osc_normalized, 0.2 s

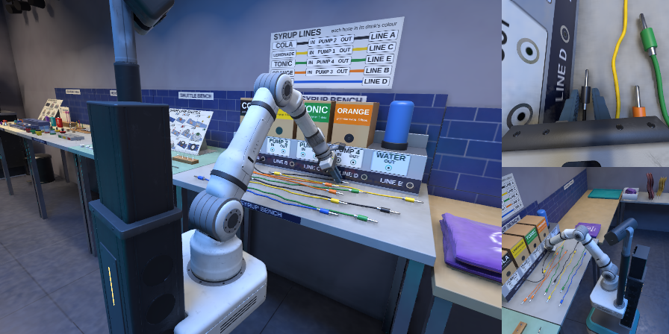R 714 -63 21, 42 -40 -81, -90 -28 -32, 21. Base. Camera -331 -458 348, 72 64 -27, 67 -74 4

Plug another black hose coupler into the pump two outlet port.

[-0.002, 0.000, 0.003, 0.000, 0.000, 0.000, 1.00, 0.000, 0.000, 0.000]
